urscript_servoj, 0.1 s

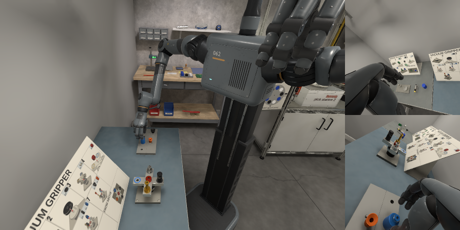R joints -26 85 -38 112 7 0 43, 326 -362 82, 0 1 -100, 82 57 0, 44, tips 17 16 123, 26 77 125, 6 77 125, -13 40 67. L joints 60 100 -14 111 -81 94 -145, 435 256 659, 0 0 -100, -100 0 0, 96, tips 17 13 122, 29 -106 123, 6 -107 125, -18 -107 121. Torso joints 891. Base. Camera 743 333 700, -59 -62 -51, -74 67 4
servoj([-0.4530, 1.4795, -0.6554, 1.9578, 0.1305, 0.0037, 0.7519]) # right
rq_move(139) # right
set_thumb([0.017, 0.016, 0.123]) # right
set_index([0.026, 0.077, 0.125]) # right
set_middle([0.006, 0.077, 0.125]) # right
set_ring([-0.013, 0.040, 0.067]) # right
servoj([1.0520, 1.7450, -0.2506, 1.9298, -1.4124, 1.6443, -2.5382]) # left
rq_move(0) # left
set_thumb([0.017, 0.013, 0.122]) # left
set_index([0.029, -0.106, 0.123]) # left
set_middle([0.006, -0.107, 0.125]) # left
set_ring([-0.018, -0.107, 0.121]) # left
set_torso([0.891])
set_base([0.000, 0.000, 0.0000])

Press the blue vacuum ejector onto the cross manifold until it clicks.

servoj([-0.4116, 1.4490, -0.6990, 1.9238, 0.1294, 0.0055, 0.7391]) # right
rq_move(160) # right
set_thumb([0.017, 0.024, 0.122]) # right
set_index([0.026, 0.074, 0.124]) # right
set_middle([0.006, 0.073, 0.124]) # right
set_ring([-0.013, 0.040, 0.066]) # right
servoj([1.0540, 1.7429, -0.2519, 1.9294, -1.4140, 1.6457, -2.5377]) # left
set_base([0.000, 0.000, -0.0006])
